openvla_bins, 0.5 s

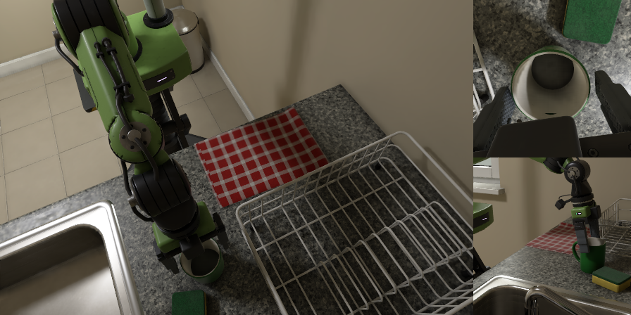R -74 185 585, 14 65 75, -90 39 -17, 94. Camera 1598, -5 -50 -87

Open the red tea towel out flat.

125 56 126 141 126 132 232
